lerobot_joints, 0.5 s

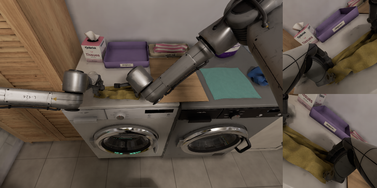R joints 101 28 -121 113 39 -62 132, 613 25 19, 6 0 -100, 100 0 6, 37, tips 14 23 134, 25 76 135, 6 76 135, -11 76 132. L joints 63 66 -90 125 21 -65 97, 611 220 17, 8 -1 -100, -100 -1 -8, 19, tips 16 -36 133, 24 -70 135, 6 -71 136, -11 -66 131. Torso joints 702. Base. Head 0 49. Camera 133 1 548, 66 0 -75, 0 -100 0
{"right_j1.pos": 100.7, "right_j2.pos": 28.0, "right_j3.pos": -120.8, "right_j4.pos": 113.0, "right_j5.pos": 38.8, "right_j6.pos": -62.2, "right_j7.pos": 131.7, "right_grip.pos": 35, "right_thumb_x.pos": 14.0, "right_thumb_y.pos": 23.1, "right_thumb_z.pos": 134.5, "right_index_x.pos": 24.9, "right_index_y.pos": 75.7, "right_index_z.pos": 135.5, "right_middle_x.pos": 6.4, "right_middle_y.pos": 76.0, "right_middle_z.pos": 135.2, "right_ring_x.pos": -11.4, "right_ring_y.pos": 76.1, "right_ring_z.pos": 131.6, "left_j1.pos": 62.9, "left_j2.pos": 65.6, "left_j3.pos": -90.0, "left_j4.pos": 124.7, "left_j5.pos": 21.4, "left_j6.pos": -64.6, "left_j7.pos": 97.3, "left_grip.pos": 18, "left_thumb_x.pos": 16.2, "left_thumb_y.pos": -35.7, "left_thumb_z.pos": 132.7, "left_index_x.pos": 24.5, "left_index_y.pos": -69.8, "left_index_z.pos": 134.7, "left_middle_x.pos": 6.3, "left_middle_y.pos": -71.3, "left_middle_z.pos": 135.6, "left_ring_x.pos": -11.3, "left_ring_y.pos": -66.2, "left_ring_z.pos": 131.3, "t1.pos": 702.2, "forward.pos": 0.0, "left.pos": 0.0, "turn_left.pos": 0.0, "pan.pos": 0.0, "tilt.pos": 48.8}

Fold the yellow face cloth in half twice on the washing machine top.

{"right_j1.pos": 100.8, "right_j2.pos": 28.1, "right_j3.pos": -120.3, "right_j4.pos": 111.4, "right_j5.pos": 42.1, "right_j6.pos": -59.5, "right_j7.pos": 128.8, "right_grip.pos": 37, "right_thumb_x.pos": 14.3, "right_thumb_y.pos": 23.2, "right_thumb_z.pos": 134.0, "right_index_x.pos": 24.9, "right_index_y.pos": 78.7, "right_index_z.pos": 135.5, "right_middle_x.pos": 6.3, "right_middle_y.pos": 78.0, "right_middle_z.pos": 135.2, "right_ring_x.pos": -11.4, "right_ring_y.pos": 79.1, "right_ring_z.pos": 131.6, "left_j1.pos": 63.4, "left_j2.pos": 65.2, "left_j3.pos": -89.9, "left_j4.pos": 123.8, "left_j5.pos": 23.0, "left_j6.pos": -64.0, "left_j7.pos": 96.5, "left_grip.pos": 25, "left_thumb_x.pos": 15.2, "left_thumb_y.pos": -29.6, "left_thumb_z.pos": 134.7, "left_index_x.pos": 24.5, "left_index_y.pos": -71.8, "left_index_z.pos": 135.6, "left_middle_x.pos": 6.3, "left_middle_y.pos": -72.2, "left_middle_z.pos": 135.6, "left_ring_x.pos": -11.3, "left_ring_y.pos": -70.2, "left_ring_z.pos": 131.3, "t1.pos": 701.9, "forward.pos": -0.2, "left.pos": 0.0, "turn_left.pos": 0.0, "pan.pos": 0.0, "tilt.pos": 48.8}
